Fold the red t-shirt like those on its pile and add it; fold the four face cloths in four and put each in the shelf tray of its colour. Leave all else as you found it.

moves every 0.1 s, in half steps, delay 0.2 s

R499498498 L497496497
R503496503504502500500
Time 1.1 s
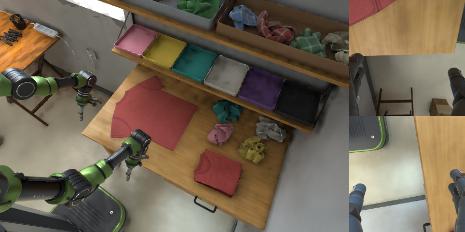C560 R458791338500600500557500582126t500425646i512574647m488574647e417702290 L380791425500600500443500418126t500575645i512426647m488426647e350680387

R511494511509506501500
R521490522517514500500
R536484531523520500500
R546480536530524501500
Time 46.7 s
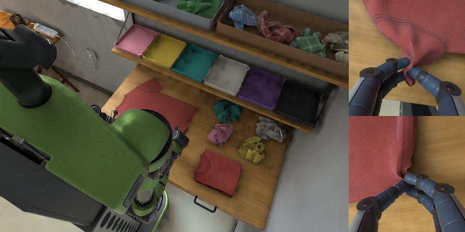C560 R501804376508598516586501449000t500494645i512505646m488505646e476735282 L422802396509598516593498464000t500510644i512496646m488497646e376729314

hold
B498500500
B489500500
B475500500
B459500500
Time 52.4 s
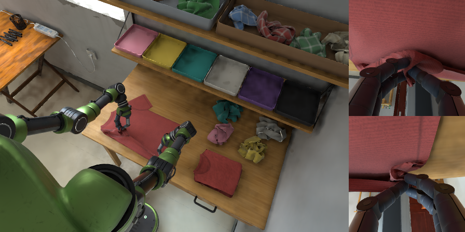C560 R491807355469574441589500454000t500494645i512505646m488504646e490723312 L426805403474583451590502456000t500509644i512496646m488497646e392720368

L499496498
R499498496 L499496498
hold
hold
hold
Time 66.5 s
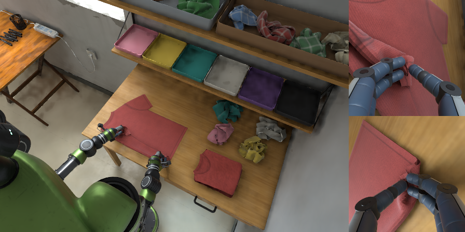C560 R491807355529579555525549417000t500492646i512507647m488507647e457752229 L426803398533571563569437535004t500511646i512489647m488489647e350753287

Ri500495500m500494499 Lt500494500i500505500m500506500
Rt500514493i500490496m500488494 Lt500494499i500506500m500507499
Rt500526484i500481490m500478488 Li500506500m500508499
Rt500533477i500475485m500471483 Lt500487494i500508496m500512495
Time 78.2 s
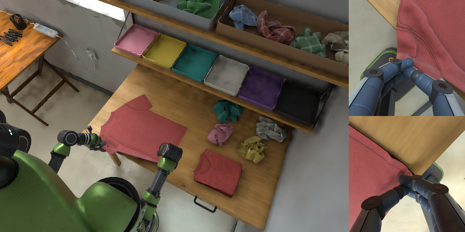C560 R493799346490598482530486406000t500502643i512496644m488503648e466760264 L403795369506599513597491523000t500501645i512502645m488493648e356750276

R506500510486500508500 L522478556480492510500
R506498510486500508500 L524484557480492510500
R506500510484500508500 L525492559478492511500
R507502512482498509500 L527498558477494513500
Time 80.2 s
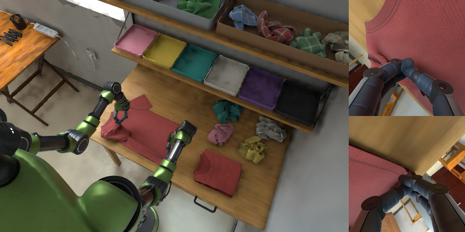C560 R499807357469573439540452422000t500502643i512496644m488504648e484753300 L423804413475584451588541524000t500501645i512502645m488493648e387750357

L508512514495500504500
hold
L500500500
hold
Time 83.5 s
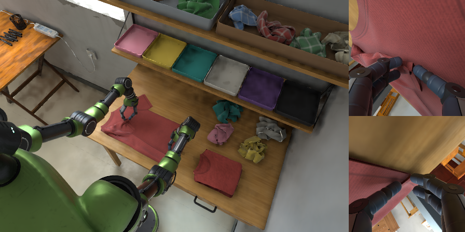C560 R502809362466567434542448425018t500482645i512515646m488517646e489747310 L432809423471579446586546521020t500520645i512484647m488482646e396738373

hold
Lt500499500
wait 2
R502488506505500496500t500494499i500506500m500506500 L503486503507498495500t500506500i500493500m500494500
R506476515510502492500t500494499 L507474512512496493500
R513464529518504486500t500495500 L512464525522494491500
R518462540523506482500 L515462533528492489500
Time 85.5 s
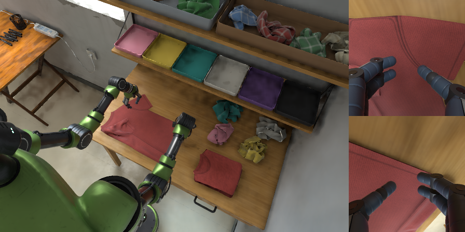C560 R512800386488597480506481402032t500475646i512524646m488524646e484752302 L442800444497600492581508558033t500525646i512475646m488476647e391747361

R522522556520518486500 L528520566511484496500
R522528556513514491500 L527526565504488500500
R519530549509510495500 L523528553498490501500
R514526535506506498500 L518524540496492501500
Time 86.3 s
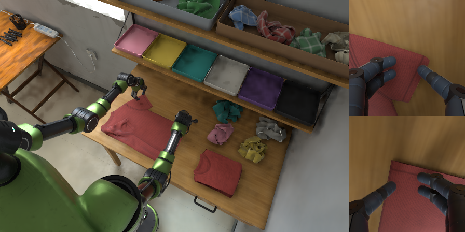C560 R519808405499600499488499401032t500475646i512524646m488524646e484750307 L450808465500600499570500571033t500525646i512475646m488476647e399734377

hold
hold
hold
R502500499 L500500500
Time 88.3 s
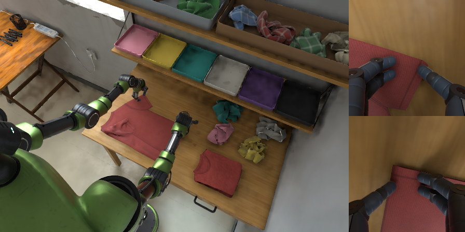C560 R520811405499600500487499401032t500475646i512524646m488524646e485749308 L451812466500600500570500571033t500525645i512475646m488476647e401730379

Lm500499500
R500500500
R500502500 L499500498
R499504498 L499502498
R499504498
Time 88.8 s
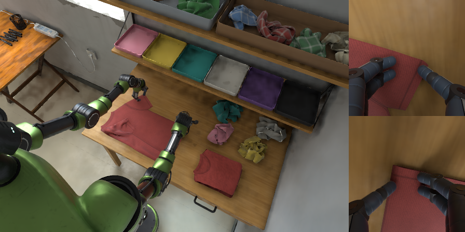C560 R520811405500600500487500401032t500475646i512524646m488524646e485749308 L451812466500600500570500571033t500525645i512475646m488476646e401730379

R499504498 L499502496
R499504498m500501501 Lt500501501
Ri500501501
Li500501501
Lm500500501
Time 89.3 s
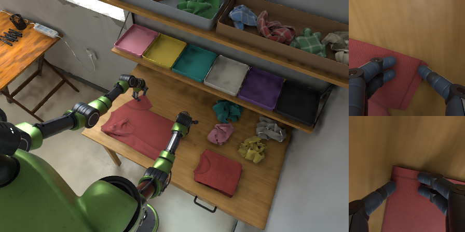C560 R520812406500600500487500401033t500475646i512524646m488524647e485749308 L451812466500600500570500571033t500525646i512475647m488475646e401729380

hold
Rt500505500i500495500m500495500 Lt500495500i500506500m500505500
Lm500506500
Rt500505500m500495500 Lt500494500i500506500
R499504498502500499500t500505500i500495500m500495500 Lt500494500i500506500m500505500
Rt500505500m500495500 Lt500494500i500506500m500505500
Rt500505500i500496500m500495500 Lt500494500i500506500m500505500
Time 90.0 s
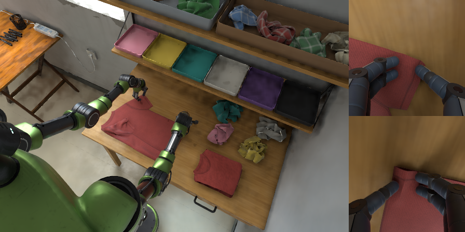C560 R520812405500600500487499401024t500479646i512521646m488520646e485749308 L451812466500600500570500571023t500521646i512480647m488480647e401729380

Rt500505500i500496500m500495500 Lt500495500i500506500m500505500
Rt500505500i500496501m500496500 Lt500495500i500506500m500505500
R499504498t500505500m500496500 Lt500495500i500506500m500505500
Rt500505500i500496501m500496501 Lt500495500i500506500m500505500
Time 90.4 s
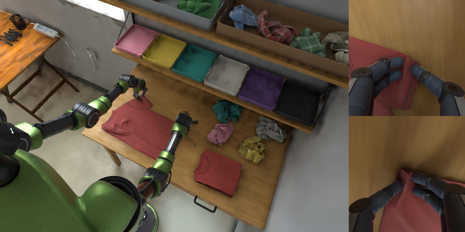C560 R520812405500600500487500401013t500485646i512516646m488515646e485749308 L451812466500600500570500571011t500514646i512487647m488485647e401729380

Rt500505500i500495500m500496500 Lt500495500i500506500m500505500
Rt500505500i500495500m500495500 Lt500494500i500507500m500506500
Rt500506500i500495500m500494500 Lt500494499i500507499m500506499
Rt500506500i500495500 Lt500499499i500503498m500506499
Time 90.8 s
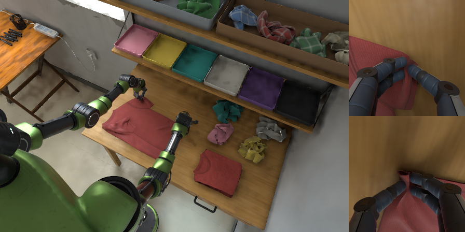C560 R520812405500600500487500401003t500491646i512511647m488511647e485749308 L451812466500600500570500571001t500509646i512492648m488490647e401729380

Rt500504499i500495500m500494500 Li500503498m500507499
Rt500502498i500496499m500498499
Rt500510495i500494497m500493497 Lt500491497i500507498m500505498
R499506498t500518492i500489495m500488495 Lt500484493i500513495m500509495
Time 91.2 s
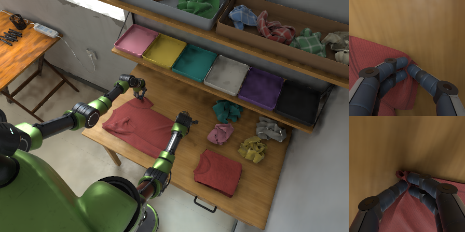C560 R520811406500600500487500401000t500493647i512509648m488509648e485749308 L451811466500600500570500571000t500509646i512493647m488495648e401729380

Rt500524488i500484493m500483492 Lt500478489i500518492m500514492
Rt500522488i500484493 Li500517491m500515492
hold
Lt500480489
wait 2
R498500494501498497500 L496496495504502499500
R498496494507496495500 L494486490507506497500
R495490491512494493500 L490472480513510495500
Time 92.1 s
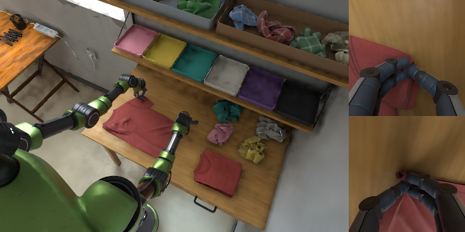C560 R520812406500600501487501401000t500495646i512508647m488507647e485749308 L451812466500600500570500571000t500507646i512495647m488495647e401729380

R494484490516490492500 L487458471516512492500
R493480488517490489500 L483452466520512490500
R494478485516488487500 L482452464520512490500
R494480485518488486500 L482456464522514491500
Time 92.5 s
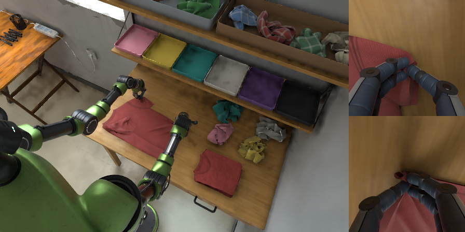C560 R520811405503600506490506401000t500496646i512508647m488507647e483752304 L450808464502600506573494568000t500507645i512495647m488495647e397738372

R493482488520488486500 L481460462522514491500
R494484485522488485500 L480462459525514492500
R492484484522488485500 L477464457525514492500
R493486481522488485500 L476468456525514492500
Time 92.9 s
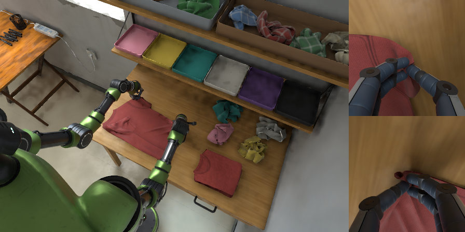C560 R519807403510598517498517402000t500496646i512508647m488507647e480755296 L447801458509598518578482561000t500507645i512495647m488495647e390748360

R493488481522488485500 L476472456524514491500
R493490481521488483500 L477478457524514491500
R491492482521488483500 L477482457525514492500
R490494480521488483500 L479486457528512494500
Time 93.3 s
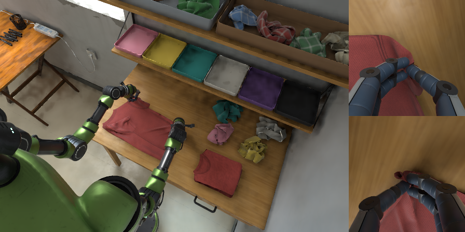C560 R518805401517594530507530405000t500496646i512508647m488507647e476758287 L443795452515594531581470550000t500507645i512495647m488495647e383755347

R490496480521488483500 L479488457526512494500
R494496483518490485500 L482492464523510493500
R495498487515492488500 L485494473518508495500
L492498484
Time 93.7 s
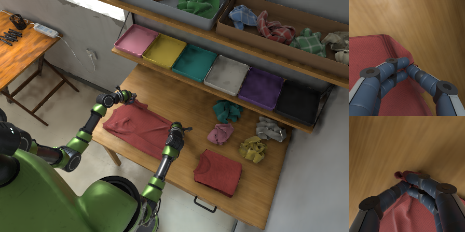C560 R516803398523587543517540410000t500496646i512508647m488507647e472760279 L440792445522587544583460539000t500507645i512495647m488495647e377758335

hold
hold
hold
R499500498
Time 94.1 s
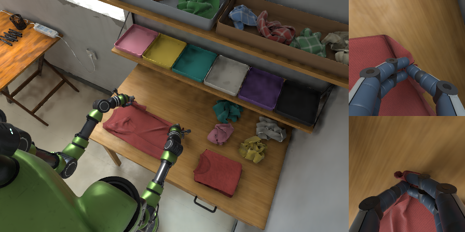C560 R516803397526583549522545413000t500496646i512508647m488507647e471760275 L438791442525583550583455533000t500507645i512495647m488495647e375760329

hold
hold
R499498496503498497500 L496500489504502499500
R497498493506496493500 L492500479510504498500
R495500487510494487500 L484504465516506498500
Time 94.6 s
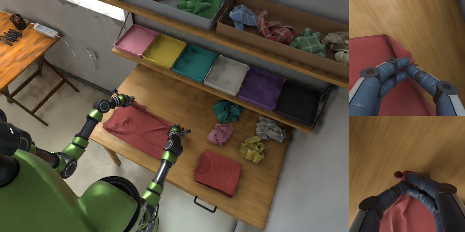C560 R516803397526583549522545413000t500496646i512508647m488507647e471760275 L438792441525583550583455533000t500507645i512495647m488495647e375760329

R492500484515492483500 L480504454522510496500
R492502484517490483500 L476510449524510495500
R492502484519490482500 L475512447526512494500
R492502484519490482500 L476514449526510496500
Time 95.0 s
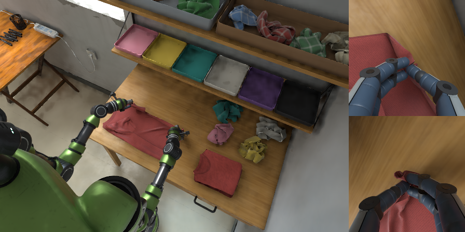C560 R515803395530578555529548417000t500496646i512508647m488507647e469760272 L436792436529578556584451525000t500507645i512495647m488495647e372760322

R491502482518490480500 L474514450526510496500
R491504482518492480500 L475516452526510496500
R493506481518494480500 L475518452527510498500
R493508481518494480500 L478522453527508498500
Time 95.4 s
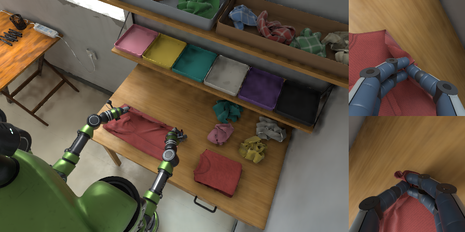C560 R514804393534568565539553425000t500496646i512507647m488507647e467760266 L432794428534568565584447512000t500507645i512495647m488495647e367760311

R493510481516494481500 L478526455527508498500
R492510484516494481500 L477530457525506499500
R492512486517494483500 L478532459525506499500
R495510487516496485500 L481528467522506500500
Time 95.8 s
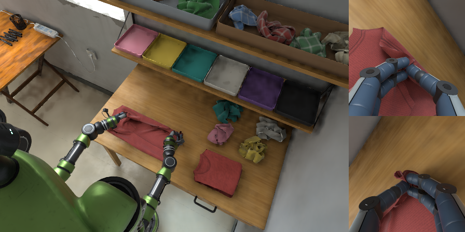C560 R513805390538557573548555432000t500496646i512507647m488507647e465760262 L428798420539557573583445499000t500507645i512495647m488495647e363759301

R498508488513496489500 L485522473517504500500
L492512484
hold
hold
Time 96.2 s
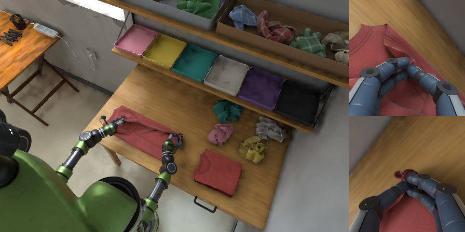C560 R512807388541548578554557438000t500496646i512507647m488507647e465760261 L425803415541548578583445490000t500507645i512495647m488495647e362758296

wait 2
R496498495499500498500 L496500495502502499500
R495498491 L493500492
R492500484500500496500 L491502487504502500500
R489500478 L489504483505502502500
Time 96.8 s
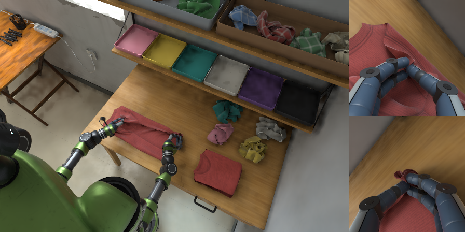C560 R512807388541547579555557438000t500496646i512507647m488507647e464760260 L425803414541547578583445489000t500507645i512495647m488495647e362757295

R488500475502498495500 L488504479
R488500475 L486504480505500502500
R489500478503498497500 L489504483504500500500
R491502482 L491504487504500500500
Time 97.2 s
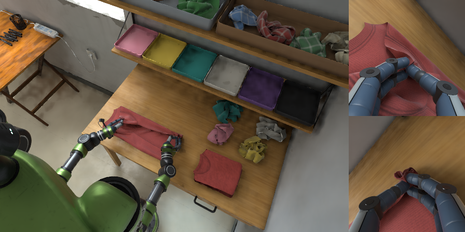C560 R510807385541546579556555438000t500496646i512507647m488507647e463760258 L424804412542545579583446487000t500507645i512495647m488495647e362757293

R494500490501500497500
R498500494
hold
hold
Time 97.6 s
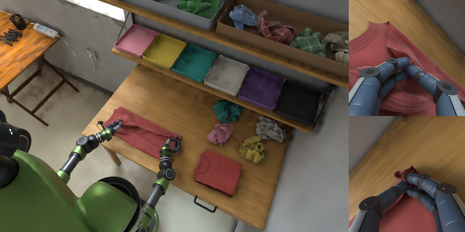C560 R509807382542544580557555439000t500496646i512507647m488507647e462759255 L422805409541544580584447486000t500507645i512495647m488495647e362756291

hold
R499498498t500516491i500488494m500488494 Lt500484491i500513494m500511494
Rt500502496i500498497m500498497 Lt500496496i500501497m500500497
Rt500488499i500508499m500509499 Lt500509500i500489500m500489500
Rt500484500i500511500m500512500 Lt500513501i500486500m500486501
Rt500484501i500512501m500513501 Lt500514501i500486500m500487501
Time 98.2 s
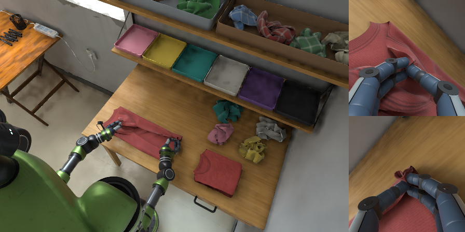C560 R509807382542544579557555439000t500495645i512508646m488507646e462759255 L422805409541544580584447486000t500507644i512494646m488494646e362756291

Rt500492501i500507501m500507501 Lt500507500i500493500m500493500
Rt500498501i500502501 Lt500502500m500498500
hold
Rt500501500
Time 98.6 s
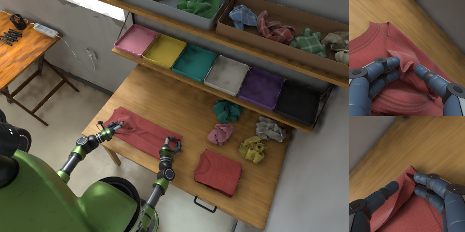C560 R509807382542544579557555439023t500479646i512519647m488519646e462759255 L422805409541544580584447486023t500520645i512481646m488481647e362756291

hold
Rm500500501
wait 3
R494496490498500501500m500500499 L496494489499502503500
R488490479494498502500 L491488478496502506500
R481478467486496503500 L484476465491504510500
R480468459481494505500 L480466460486504514500
R484460459474492504500 L478462466483506517500
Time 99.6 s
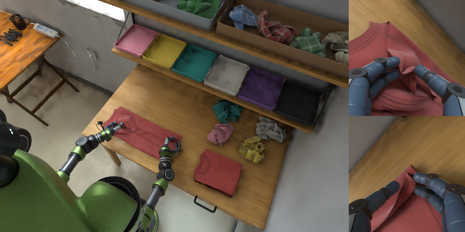C560 R508807381542545579557554439022t500480646i512519647m488519647e461759253 L421804408541545579584448486022t500520645i512481646m488481647e361756290

R490460463468492506500 L483470479486504514500
R497472475474494504500 L490484491
hold
R502498493 L499500498498500501500
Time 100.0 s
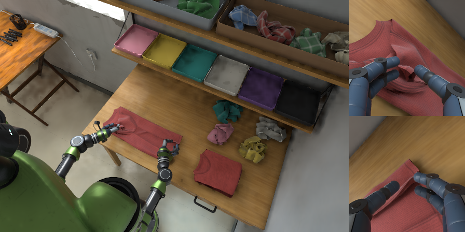C560 R505801374537556574559547435022t500480646i512519647m488519646e457758247 L418799402539555574588454487022t500520645i512481646m488481647e361753283

hold
hold
hold
R500492506494496500500t500492500i500508500m500508500 L503492503496504506500t500509500i500491500m500491500
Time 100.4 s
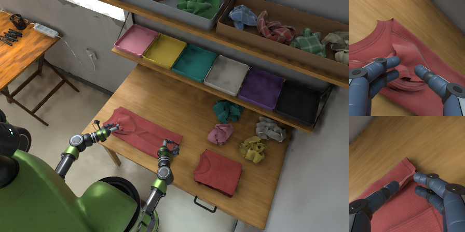C560 R505800373535562570559543432022t500480646i512519647m488519646e457757246 L418798402539557573589455488022t500520645i512481646m488481647e361753282

R502486512485494501500t500491500i500509500m500509500 L511484506492506512500
R508476521475488501500 L526476505486510520500
R510476526464486501500 L539472502482512524500
R514476531460484501500 L552470495479512528500
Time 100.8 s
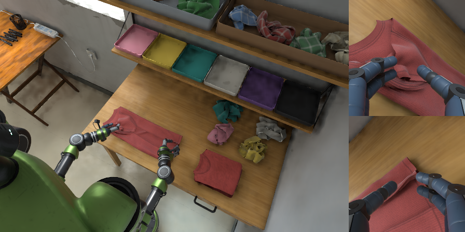C560 R505799373534564569560541432033t500474646i512524647m488524646e457758247 L418797402538559571590457487034t500527645i512475646m488475647e361753283

R515480533456482502500 L559474486477512530500
R515486533456482504500 L566480477475514531500
R512490532457480506500 L569488467475516529500
R512496532460480507500 L576494458472518528500
